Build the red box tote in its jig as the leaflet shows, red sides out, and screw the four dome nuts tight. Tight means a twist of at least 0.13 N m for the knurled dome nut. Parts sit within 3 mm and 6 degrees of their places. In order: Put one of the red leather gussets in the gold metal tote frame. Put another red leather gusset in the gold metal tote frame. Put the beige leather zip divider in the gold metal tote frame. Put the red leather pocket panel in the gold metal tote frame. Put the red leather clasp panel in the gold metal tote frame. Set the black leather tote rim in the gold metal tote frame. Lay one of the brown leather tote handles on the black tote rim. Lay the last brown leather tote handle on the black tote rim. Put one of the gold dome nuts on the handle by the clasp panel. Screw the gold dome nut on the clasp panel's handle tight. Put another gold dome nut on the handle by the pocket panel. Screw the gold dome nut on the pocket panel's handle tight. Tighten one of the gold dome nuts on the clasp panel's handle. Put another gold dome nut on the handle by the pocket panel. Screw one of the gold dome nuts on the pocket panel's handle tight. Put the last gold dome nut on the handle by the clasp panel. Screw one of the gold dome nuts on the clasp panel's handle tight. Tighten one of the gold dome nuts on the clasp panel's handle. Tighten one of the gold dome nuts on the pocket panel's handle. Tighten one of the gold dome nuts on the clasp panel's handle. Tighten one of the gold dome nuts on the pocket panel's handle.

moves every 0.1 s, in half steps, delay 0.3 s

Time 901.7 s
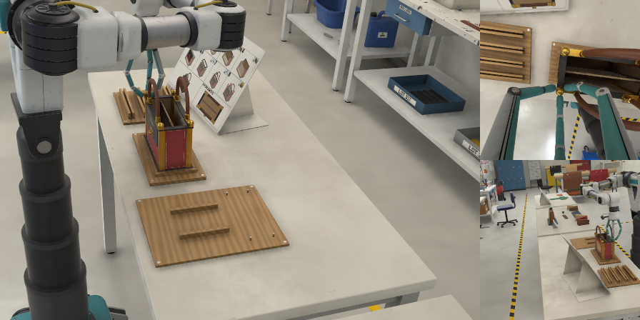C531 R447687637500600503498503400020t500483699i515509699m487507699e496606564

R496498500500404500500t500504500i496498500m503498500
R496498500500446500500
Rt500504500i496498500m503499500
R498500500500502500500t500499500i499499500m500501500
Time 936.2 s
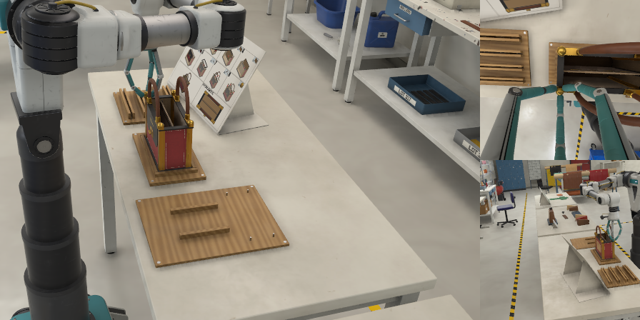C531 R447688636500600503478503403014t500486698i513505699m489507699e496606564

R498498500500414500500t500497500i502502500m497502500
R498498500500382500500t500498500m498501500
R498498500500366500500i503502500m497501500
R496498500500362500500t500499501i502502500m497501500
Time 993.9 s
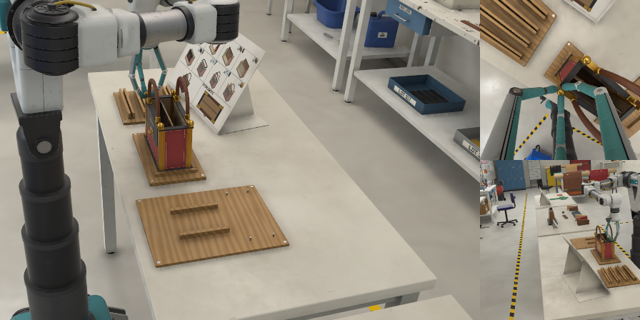C531 R446688638502600496540496409013t500488698i514504699m491508698e492604568

R498498498500510498500t501512496i476495491m515489493
R498498498502528498500t501511496
R498498498502536498500t501511496i476496491m514489493
Rt501511496i476497492m514488493
R498498498t501511496i476498492
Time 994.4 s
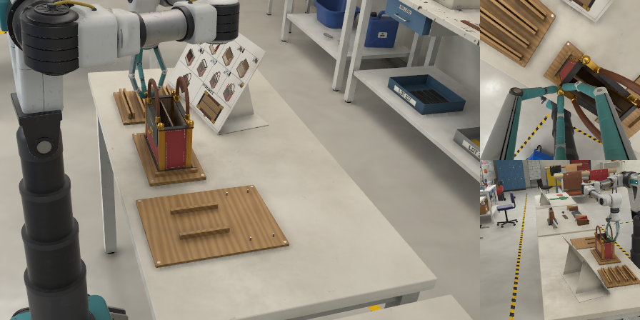C531 R446688638502600497539496408012t500488698i514504699m491507698e492604568

Rt502511497i475499492m513487494
Rt502511497
Rt502511496m512486493
R498498498500504500500t502511496i475500491
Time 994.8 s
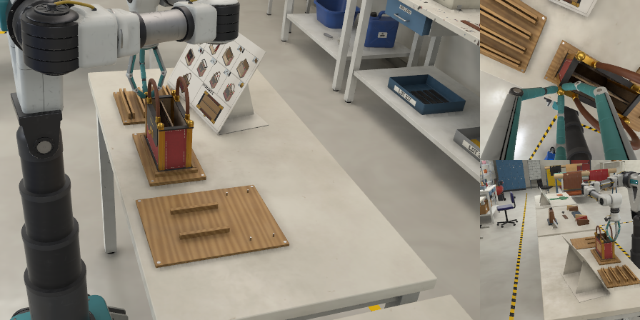C531 R446688638503600497525496403012t500489698i514503699m492508698e492604568

R498498498500520498500t502511496
R498498498500536498500t502511496i474500491m513486493
R498498498502534498500t502511496
Rt502511496i476496492m512486494
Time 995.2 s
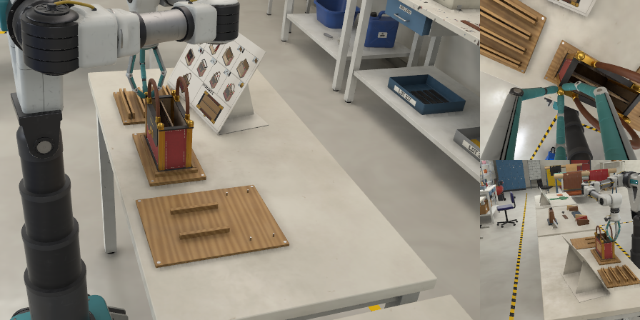C531 R446688638503600497524496403012t500489698i514504699m491507698e492604568

Rt502511496i475497491
Rt502511496m512484493
Rt502512496i475497491
Rt502512496
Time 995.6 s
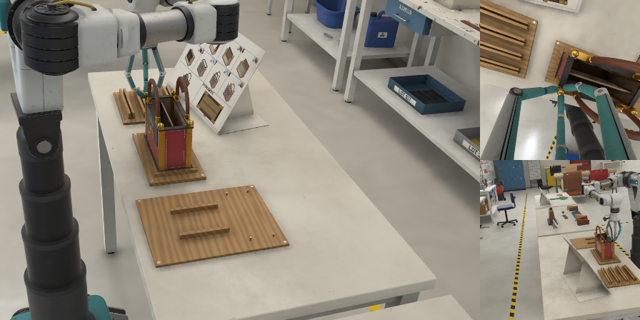C531 R447688638503600497509497400013t500488698i513506699m491508698e492604568

R496498498500512500500t502512496m513483492
R496498498500530498500t502512496
R496498498500536498500t502512496
Rt502511496m514482492
R496498498500514500500t502512496i476500492m513481492
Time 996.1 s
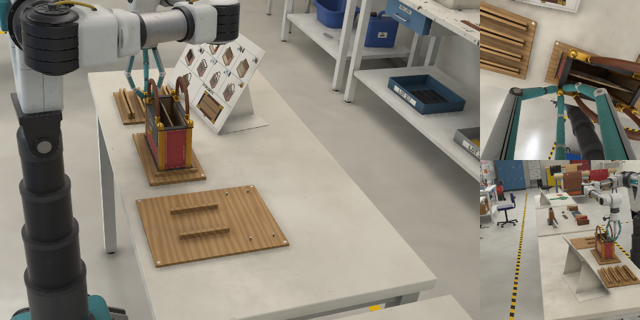C531 R447688637503600497507497400012t500488698i512506699m490508698e492604568

Rt502512496
Rt502512496m513480492
Rt502512496i475502492
Rt501509497i481501494m511488494
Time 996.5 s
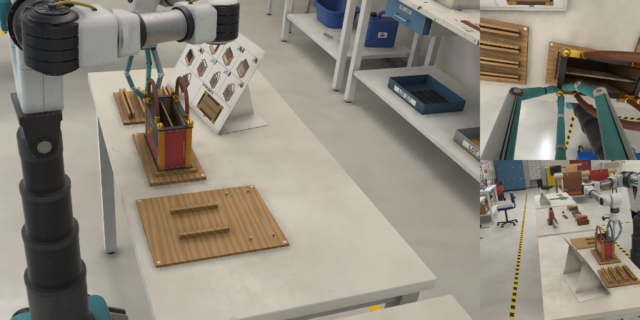C531 R447688637504600497492497400012t500488698i512504699m490508698e492604568

Rt500503499i494501498m503495498
Rt500499500i501500500m499500500
Rt500499500i501501500m498500500
Rt500498500i501502500m497501500
Rt500498500i501502500m497501500
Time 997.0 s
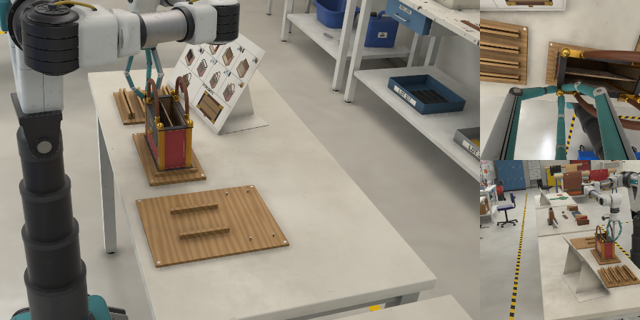C531 R447688637504600497491497400014t500487698i513503699m490509698e492604568

Rt500494500i505505500m495503500
Rt500493501i506507500m494502501
Rt500495501
Ri501503500m496500501
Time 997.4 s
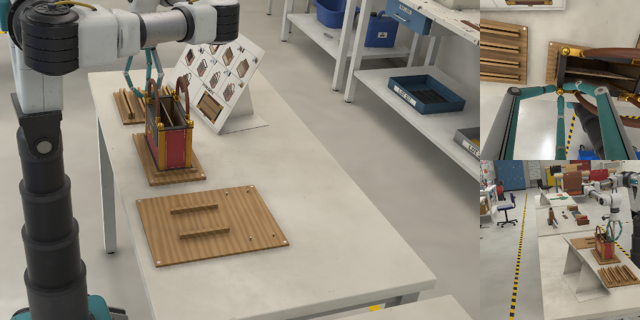C531 R447688637503600497490497401020t500484698i516505699m487510698e492604568

Rt500499500
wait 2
R498498500498452502500i499500500m501499500
R498498500496404504500t500505499i493496498m507496498
R498498502494364506500t500501500i499500500m501499500
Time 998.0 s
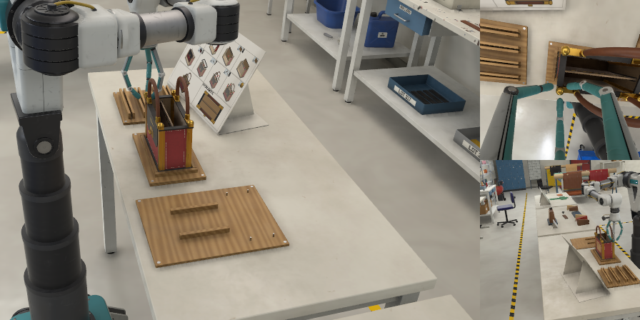C531 R447688637503600497490497401033t500477699i520511699m481511699e492605568

R498498502495358508500t500503499i496498499m504498499
R498498502496394506500t500499501i502501501m497502501
R498498500498440504500
Ri502501501
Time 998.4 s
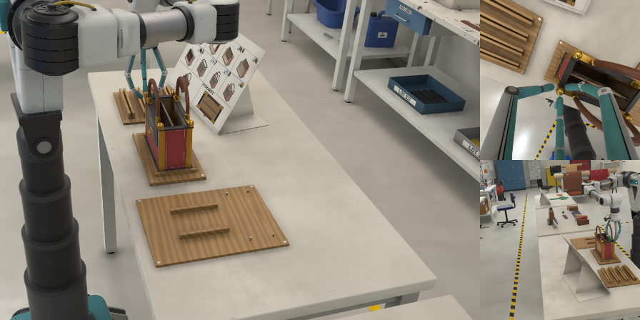C531 R446688638503600496530496405024t500480699i516509698m485509698e492604568

hold
hold
hold
hold
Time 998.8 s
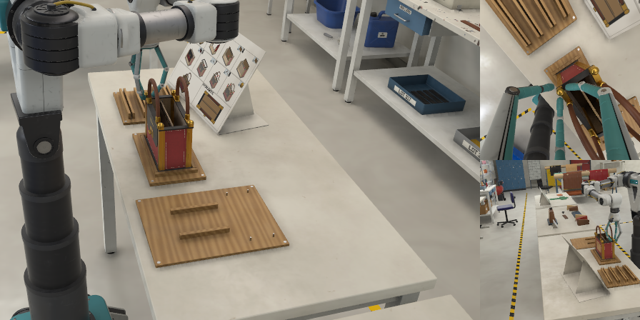C531 R445688639502600496569496428028t500479699i517510699m482510699e492604568

R496498500t500505499i495497499m505497499
Rt500502500i499499500m501499500
R496498500500502500500t500505500i497498500m504498500
Rt500504501i497498501m503498501
hold
R498500500500502498500t500503500i496498500m504498500
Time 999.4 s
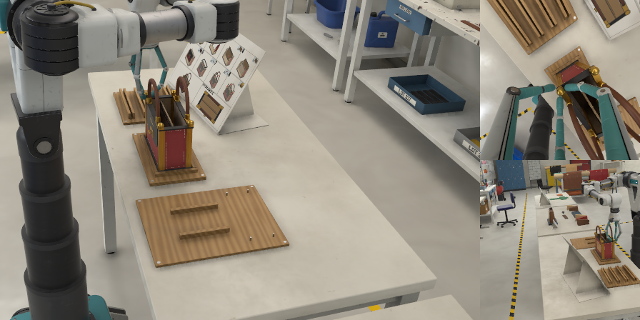C531 R445688639502600496570496428022t500482699i515509699m485509699e492604568

Rt500503498i496498498m504498498
R496500500500502500500t500507497i491495496m508496496
R498498500500502500500t500505498i493496497m506497497
R498498500i492495497m507497497
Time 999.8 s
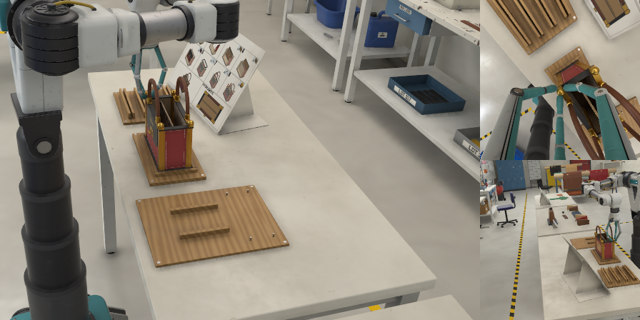C531 R445688639502600496569496428016t500486700i513508700m487507700e492604568

Rt500505499m507497498
Ri492495497m508498498
hold
Rt500505498
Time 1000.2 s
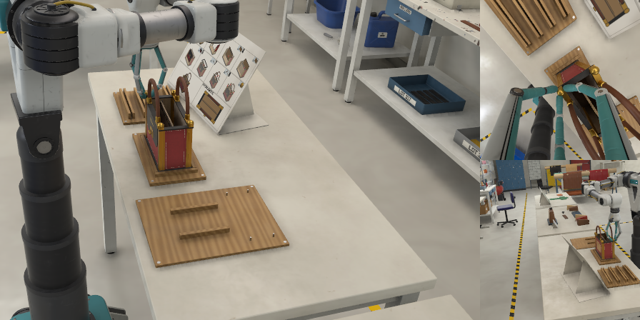C531 R445688639502600496568496427014t500488699i513507699m488506699e492604569

hold
Rt500508497i487493495m512495496
R498498500500502500500t500509497i486492494m514495495
R498498500500512500500
R498498498502528498500
R498498498502534498500
R498498498502526498500m514495495
R498498498500514498500t500509497i485493494
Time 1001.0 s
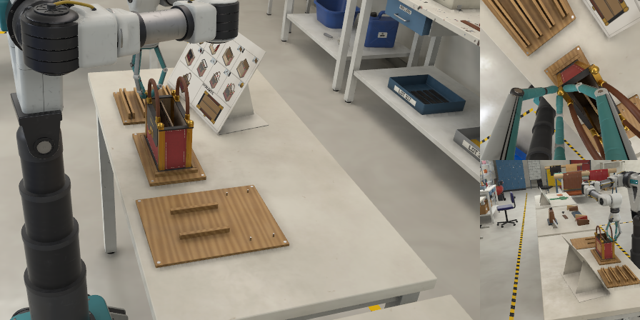C531 R445688639502600496566496425013t500489698i512507699m489506699e492604569

hold
R498498500t500510497i483494494m513493495
Rt500510496m513493494
R498498500500504500500t500511496i482494493m514492494
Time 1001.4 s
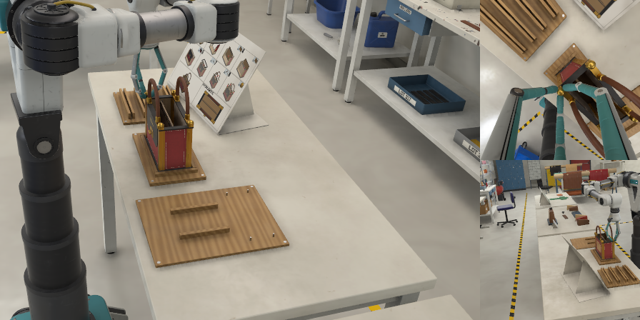C531 R445688639502600496555496416012t500489698i513506699m490506699e492604568

R498498498502518500500i481493493m515492494
R498498498502534498500
R498498498502532498500i480493492m515491493
Rt500511496i479494492m515490493
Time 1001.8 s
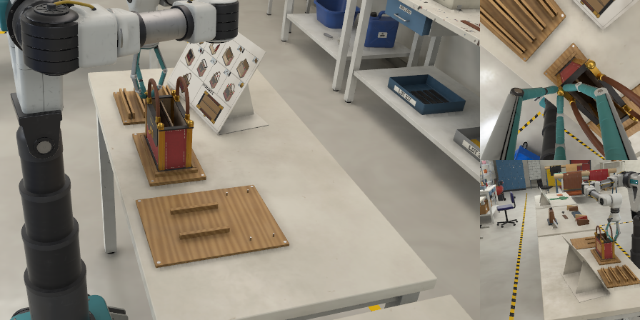C531 R445688639502600496553495416012t500489698i513506699m490506698e492604569

Rt500512495i477494491m516488492
Rm515488493
Rt500512496i476495492
Ri476496492
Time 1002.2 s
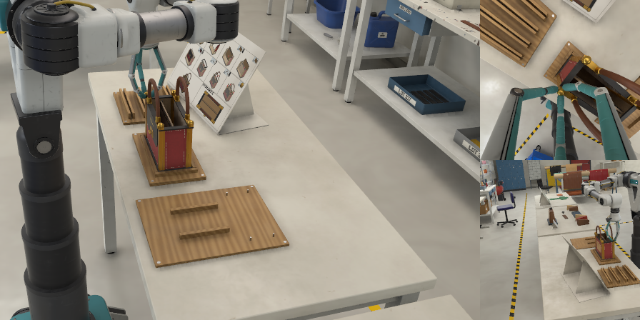C531 R446688638502600497540496408012t500489698i514505699m491507698e492604568

R498498498500510500500
R498498498502528498500
R498498498502536498500
Ri476497492m514487493
Rt501512496i475499492m514486493
R498498498500506500500
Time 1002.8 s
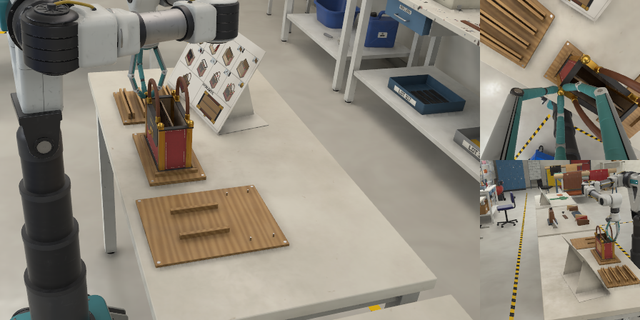C531 R446688638502600497535496407012t500489698i514505699m491507698e492604568

Rt501511496i474500491m513485492
hold
R498498496500504500500t501511496i474501491m513484492
R498498496500520498500
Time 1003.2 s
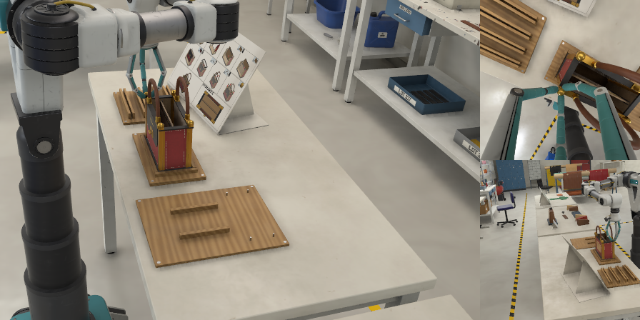C531 R446688638503600497524496403012t500490698i514504699m491508698e492604568

R498498496500534498500
R498498496500532498500
Rt501512496i473501491m513484493
hold
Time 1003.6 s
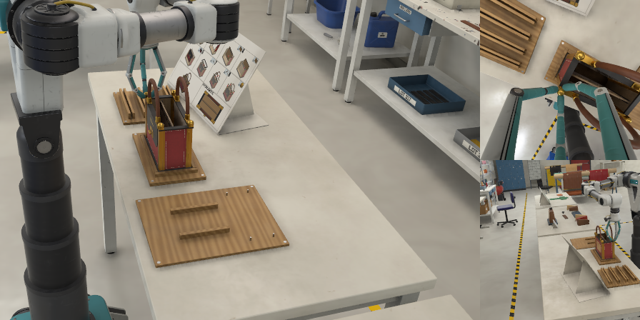C531 R446688638503600497521496402012t500489698i514505699m491507698e492604568

R496498496500504500500
hold
hold
Rt501510496m515489493
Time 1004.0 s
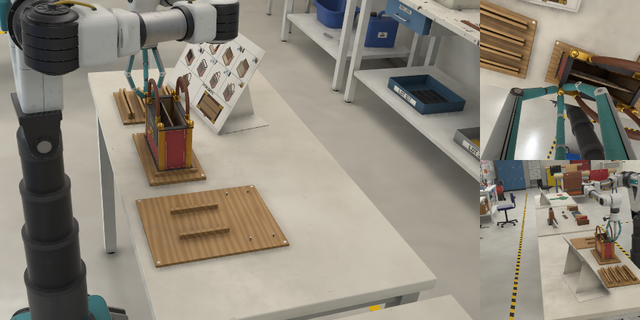C531 R446688638503600497508496400012t500489698i514505699m491507698e492604569

R498498496t501509497i474498490m518496493
Rt500511496i485488493m520501494
Rt500506498i492490496m521501494
Rt500503500i497489499
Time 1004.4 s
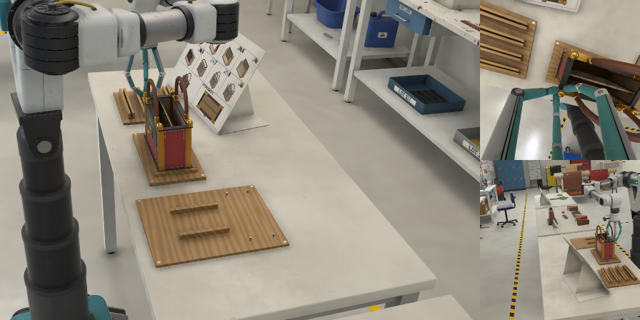C531 R446688638503600497507497400010t500492697i509508698m487496697e492604569

Rt500499501i500492500m512508499
R498500496500502500500t500496502i502497501m508510500
R498500494500516498500t500495502i503500501m506511501
R498500494502532498500t500495502i503502501m501513502
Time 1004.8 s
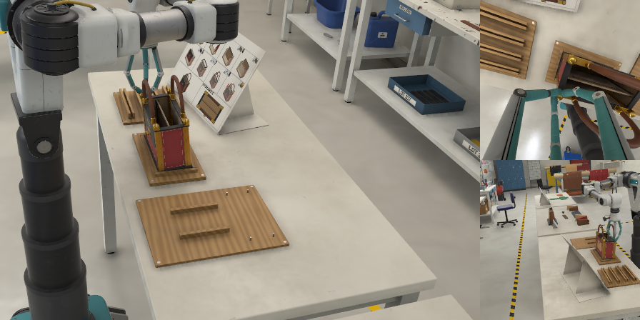C531 R446688638503600497507497400001t500499695i501505695m489491696e492604569

R498500494502532498500t500499501i501501501m500512503
R500500494500522498500t500499501i501501501
Rt500499501i501501501m501511503
Rt500496501i501501501m500511503
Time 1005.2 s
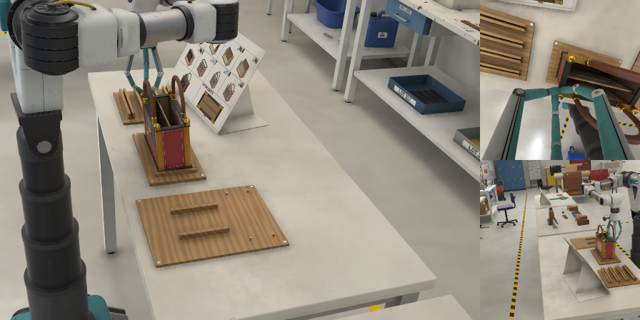C531 R446688638503600497500497400003t500494697i506503697m492493696e492604569

Ri501501501
Ri501501501
Rt500497501i503502501m497514503
Rm496516504
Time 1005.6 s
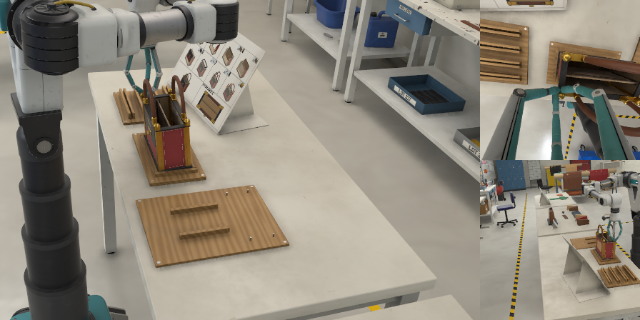C531 R446688637503600497490497401005t500492698i508504698m492494697e492604569

R502502496m496518504
R504500496m494515504
R506500496m494516504
R506500494m495517504
R506502494m496518504
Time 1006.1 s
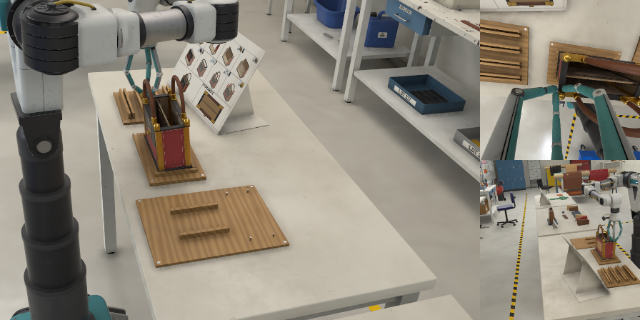C531 R446688638503600497490497401011t500488700i511506700m490496697e492604569

R506502494m497518504
R506502494m498519504
R506502494m500520503
R506502494m501520503
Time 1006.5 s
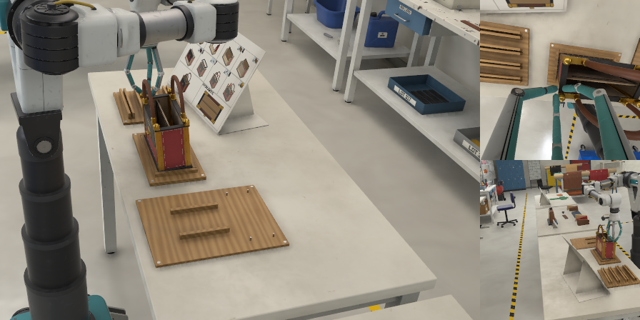C531 R447688638503600497490497401013t500488700i511506700m486498699e492604569

R505502492m502521502
Rm504521502
Rm505521502
Rm506522501
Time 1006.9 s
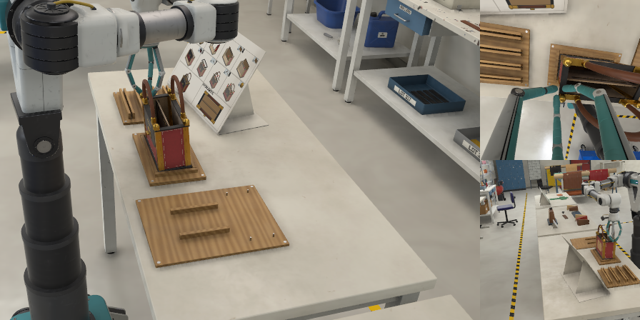C531 R448688639503600497490497401015t500488700i511506700m484501700e492604568

Rm507523501
Rm508523501
Rm508524501
Rm509525500
hold
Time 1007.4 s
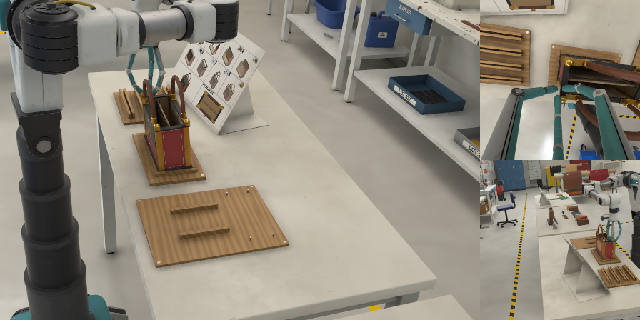C531 R448688639503600497489498401014t500488700i511506700m485503700e492604568

Rm508526500
Rm508526501
Rm507527501
Rm507527501
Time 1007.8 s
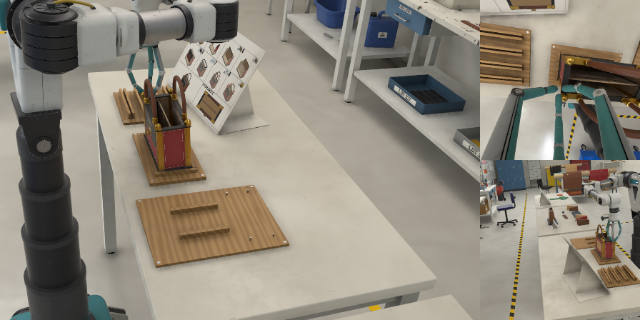C531 R448687640503600497489498401012t500488700i511506700m488503699e492604568

R505504488
R505504492m506528501
R504504494
R504504496m505527501
R502502496
R502502494
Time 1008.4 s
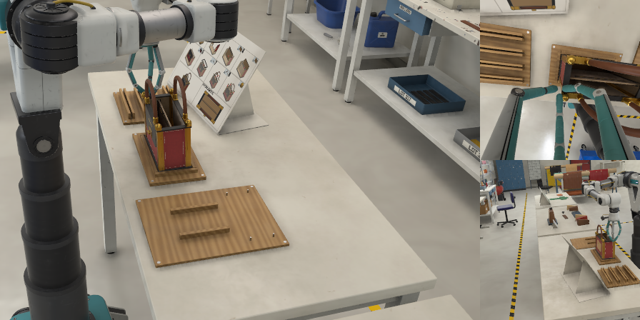C531 R448687640503600497489498401011t500488700i511506700m490505699e492604568

R502500494m502523501
R502500496
R502500496m500520502
R500500498
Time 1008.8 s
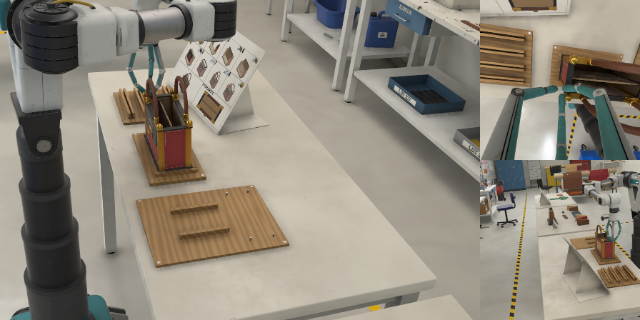C531 R448687641503600497490498401012t500488700i511506700m493510699e491604569

R500500498
R500498498
hold
Rm497510501
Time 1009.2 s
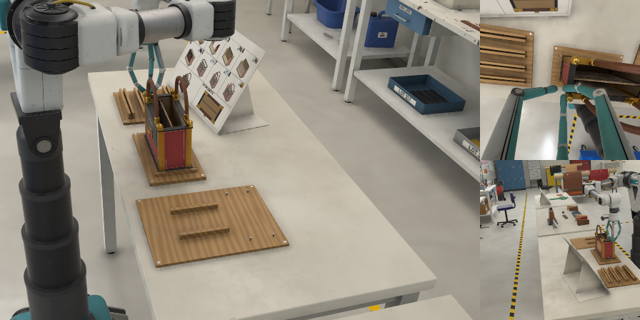C531 R448687642503600497490497401014t500488700i511506700m493514700e491603570

Rm497508501
Rm496507501
Rm496505501
Rm498508500
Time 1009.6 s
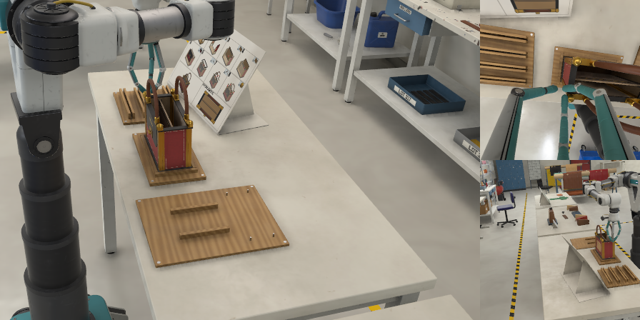C531 R448687643503600497490497401015t500488700i511506700m493516700e490603571

Rm498507500
Rm498506500
Rm497505501
Rm497504501
